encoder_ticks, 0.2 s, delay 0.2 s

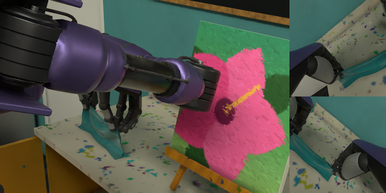R joints 68 -2 -92 101 33 -100 99, 572 177 123, -4 0 -100, 100 -1 -4, 0, tips 26 69 218, 38 91 221, 7 89 219, -22 88 213, -48 92 191. L joints 7 48 -13 126 32 -81 34, 620 449 105, -4 0 -100, -100 1 4, 0, tips 26 -68 218, 37 -91 221, 7 -87 219, -22 -88 213, -48 -91 191. Torso joints 674. Camera -277 -1143 824, 56 75 -36, 80 -60 -2
2825,2030,1001,3198,2429,909,3176,0,26,69,218,38,91,221,7,89,219,-22,88,213,-48,92,191,2126,2590,1897,3484,2414,1122,2435,0,26,-68,218,37,-91,221,7,-87,219,-22,-88,213,-48,-91,191,674

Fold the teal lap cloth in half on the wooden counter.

2810,2044,1009,3157,2462,956,3143,0,27,85,213,36,79,217,8,86,217,-22,89,213,-48,92,191,2184,2561,1857,3425,2424,1097,2416,0,27,-85,214,36,-80,217,7,-84,217,-22,-88,213,-48,-91,191,673
